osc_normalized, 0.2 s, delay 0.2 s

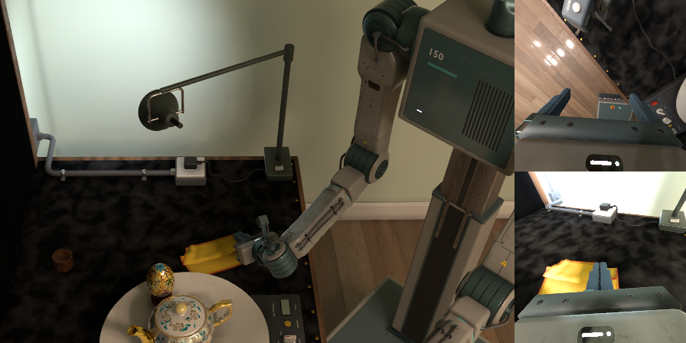R 374 -402 67, -25 -85 -46, -96 28 0, 1. L 724 240 236, 0 0 -100, 0 -100 0, 110. Camera 1374 432 1543, -57 -45 -69, -66 75 6

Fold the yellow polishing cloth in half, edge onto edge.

[-0.002, -0.003, -0.001, 0.000, 0.000, 0.000, 0.34, 0.000, 0.000, 0.000, 0.000, 0.000, 0.000, -1.00]
